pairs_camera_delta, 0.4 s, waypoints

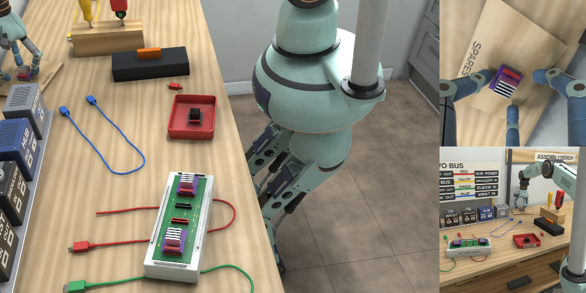R -507 -197 1018, -1 73 69, -99 -8 7, 59, tips 0 -37 147, 32 19 147, -33 19 146. Base. Camera 1444, 0 -72 -69

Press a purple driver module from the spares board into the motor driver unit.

position x=-1 y=+1 z=+0 grip=-17 thumb thumb_x=+0 thumb_y=+8 thumb_z=+0 index index_x=-9 index_y=-5 index_z=+0 middle middle_x=+7 middle_y=-4 middle_z=+0 | base forward=-1 left=+1 turn_left=+0.0
